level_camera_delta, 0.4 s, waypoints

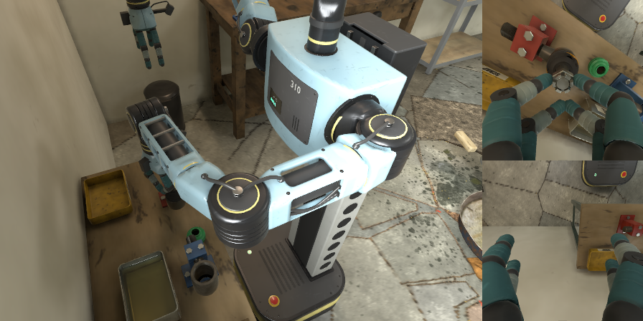R -271 444 867, 0 100 0, 41 0 -91, 112, tips 19 -66 131, 19 66 131, -19 66 131, -19 -66 131. L -193 622 509, 1 100 0, 80 -1 -59, 22, tips 19 19 130, 19 -19 131, -19 -2 128, -19 9 129. Base. Camera 778, 0 72 69, 100 0 0

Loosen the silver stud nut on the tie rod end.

R500500500500500500500 L504500498500472501485t500486495i500522491m500515491r500484492
